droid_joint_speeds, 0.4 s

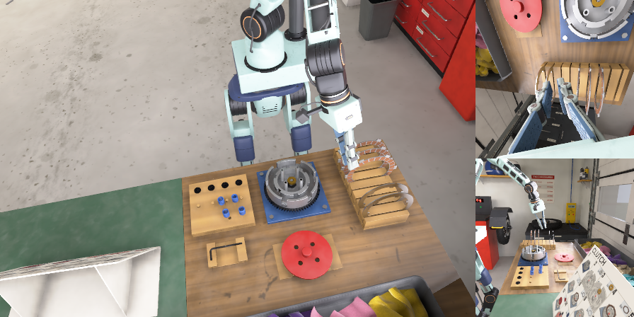R joints -42 21 -38 114 39 38 55, 525 126 208, 27 21 -94, -93 -19 -31, 13. Torso joints 430. Base. Camera 1024 -134 903, -63 -2 -77, 13 98 -13

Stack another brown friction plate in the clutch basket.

[-0.88, 0.18, -0.34, -0.20, -0.54, 0.60, 1.46, 0.90, -0.001, 0.000, 0.000, 0.000]
